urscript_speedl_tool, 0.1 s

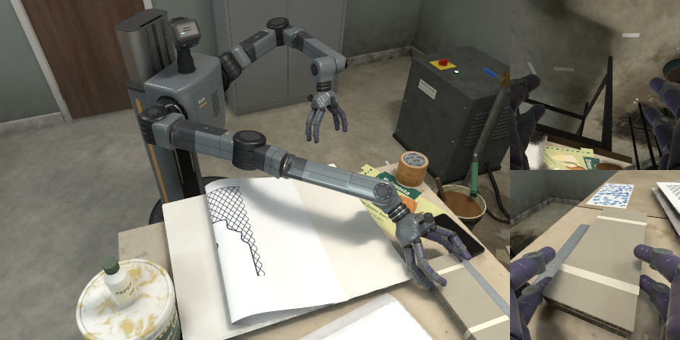R 481 917 602, 57 41 -72, -78 0 -62, 99, tips 22 -59 176, 22 59 176, -22 67 175, -22 -66 175. L 252 946 1288, 10 94 -33, 81 12 58, 140, tips 22 80 176, 22 -80 176, -22 -80 176, -22 80 176. Camera 967, -3 66 75, 100 5 0

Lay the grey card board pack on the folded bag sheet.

speedl(in_tool([0.024, -0.015, -0.043, 0.00, 0.00, 0.00]), a=5) # right
rq_move(86) # right
set_thumb([0.000, 0.000, 0.000]) # right
set_index([0.000, 0.000, 0.000]) # right
set_middle([0.000, -0.013, -0.001]) # right
set_ring([0.000, 0.028, 0.005]) # right
speedl(in_tool([0.000, 0.000, 0.000, 0.00, 0.00, 0.00]), a=5) # left
rq_move(18) # left
set_thumb([0.000, 0.000, 0.000]) # left
set_index([0.000, 0.000, 0.000]) # left
set_middle([0.000, 0.000, 0.000]) # left
set_ring([0.000, 0.000, 0.000]) # left
